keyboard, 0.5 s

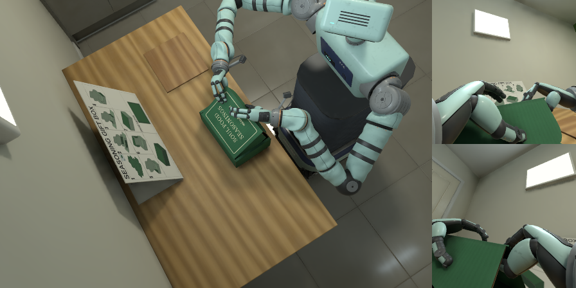R -72 1157 570, 23 42 -88, -49 -73 -48, 2, tips 12 23 103, 18 36 103, 3 38 105. L -17 1153 533, -73 46 50, 67 61 42, 66, tips 15 2 104, 18 -77 105, 4 -77 105. Base. Camera 2190, -8 94 33, 100 9 0

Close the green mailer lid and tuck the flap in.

R> d5 f7 w4 k3 j4 x2 L> f11 w1 k2 j4 x17 thumb -1 -3 0
